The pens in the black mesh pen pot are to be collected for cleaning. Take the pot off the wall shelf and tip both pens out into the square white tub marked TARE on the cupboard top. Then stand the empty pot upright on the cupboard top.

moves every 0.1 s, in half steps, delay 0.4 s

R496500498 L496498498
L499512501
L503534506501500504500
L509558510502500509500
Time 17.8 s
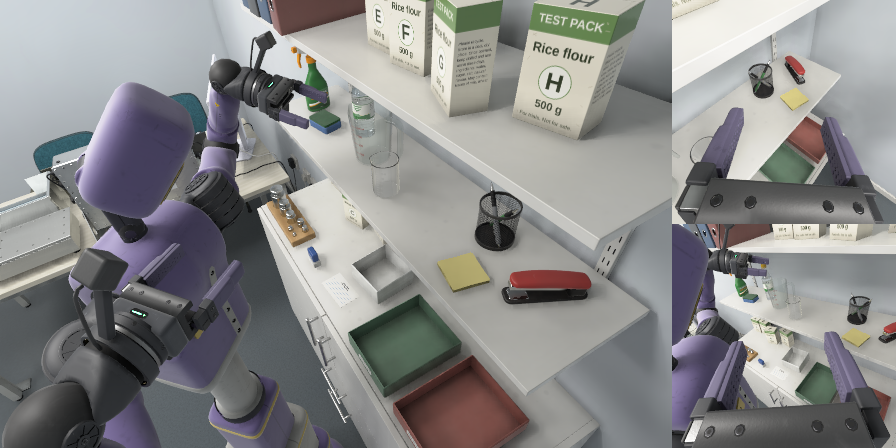C543 R456575322538507592592504462068e436626267 L481587417588529463458514410068e416621451

L516576512501500510500
L523586511502500511500
L531588507504500513494
L542588502504500513500e499512496
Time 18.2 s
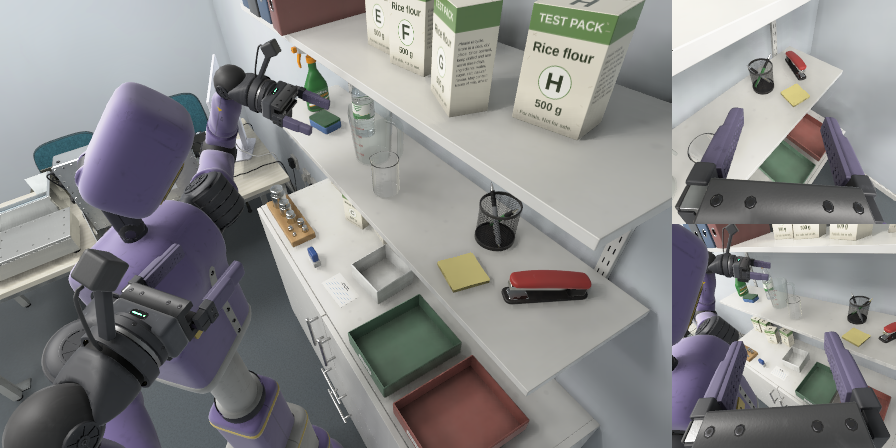C543 R456575322538507592592504462068e436626267 L483594418587532463457513411068e413625450

L550584498504500513491e514502504
L557574492504498513500e528486513
L565566485504498513489e544474519
L573556480502500514500e570468521
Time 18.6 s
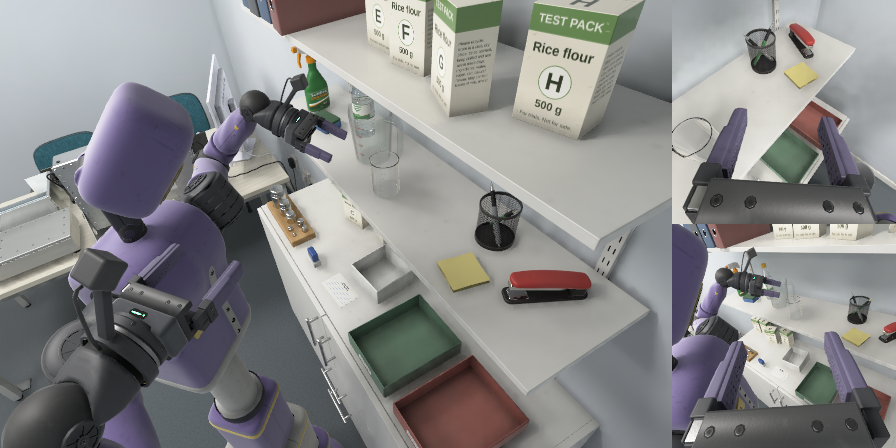C543 R456575322538507592592504462068e436626267 L491614420584540463456510411062e409630447

L579546475504500513490e584464519
L582534469504498513500e596464511
L584522465504498513492
L587512465502500511500
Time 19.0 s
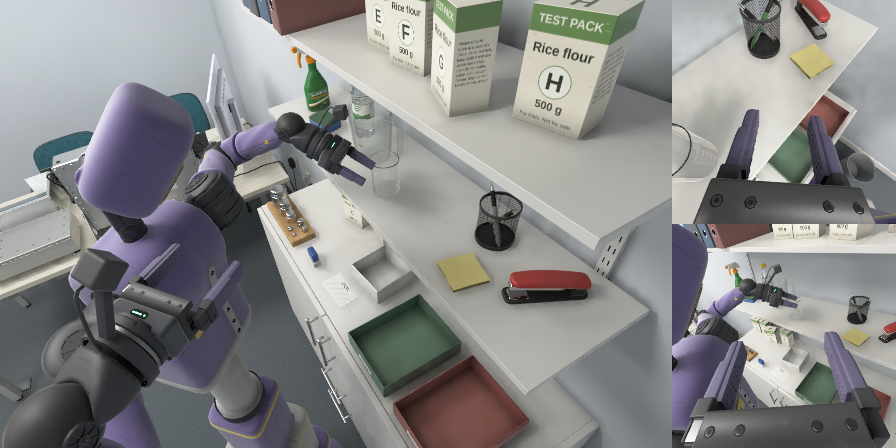C543 R456575322538507592592504462068e436626267 L506629417579549463454507411042e419625451

L586506464502500511496
L586500461504498510500
L586492461504498510500
L581488465502500511500
